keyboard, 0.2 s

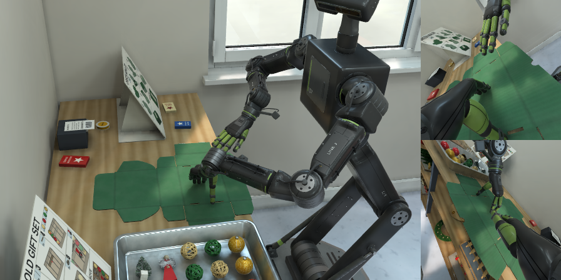R 120 939 1511, -8 99 -7, -74 -11 -67, 28, tips 56 104 74, 26 140 101, 4 154 102, -17 145 97, -39 120 88. L 11 976 1320, -2 100 2, 30 3 -95, 96, tips 16 13 123, 21 -106 124, 4 -106 125, -13 -107 122, -28 -104 102. Base. Camera 1791, 1 51 86, 100 -2 0

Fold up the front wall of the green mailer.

R> d14 f4 w5 i1 l1
